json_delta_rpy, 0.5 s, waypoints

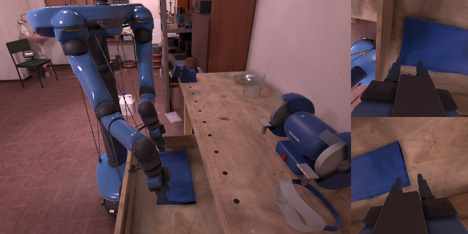R 719 -313 74, 21 15 -96, 58 -81 0, 43. L 509 -107 72, 19 18 -96, 69 -72 0, 43. Camera 1094 -683 718, -56 66 -50, 77 64 -2

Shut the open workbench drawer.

{"right": {"position": {"x": -60.6, "y": -5.6, "z": 74.7}, "rotation": {"roll": 6.5, "pitch": -9.2, "yaw": -0.7}, "grip": 0.21}, "left": {"position": {"x": -5.1, "y": 4.1, "z": 57.1}, "rotation": {"roll": 6.7, "pitch": -7.1, "yaw": -19.5}, "grip": 0.70}}
